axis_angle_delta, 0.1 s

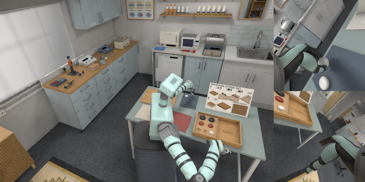R 454 -214 188, 0 0 -100, 94 35 0, 81, tips 13 -10 103, 18 89 104, 3 90 105. L 432 742 67, 0 0 -100, -61 -79 0, 26, tips 13 -19 104, 18 -58 105, 3 -58 105. Base. Camera -28 -966 1296, -11 81 -57, 99 9 -6

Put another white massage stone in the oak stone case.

right position: 0.0 0.0 0.0; thumb: 0.0 0.0 0.0; index: 0.0 0.0 0.0
left position: 0.1 -3.9 2.4; rotation: 0.00 0.03 -1.00 3.0; gripper: 1.2; thumb: 0.1 -1.7 -0.4; index: -0.1 1.0 -0.3; middle: 0.0 0.5 -0.2
base: 0.0 0.0 0.0
